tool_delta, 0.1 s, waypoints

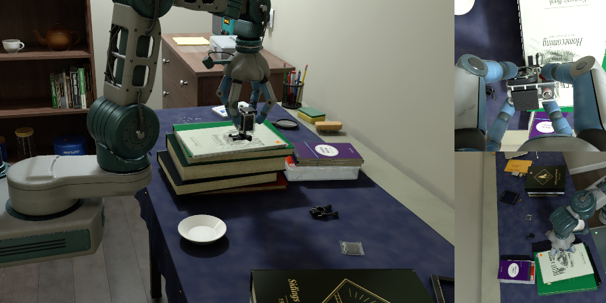R 59 416 1145, 0 100 0, 47 0 88, 57, tips 0 -36 156, 34 0 156, 0 39 157, -41 0 157. Camera 634, 2 41 91, 100 -4 0

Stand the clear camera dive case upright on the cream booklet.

R540529502500500498485t500515495i473502488m502469487r529502489
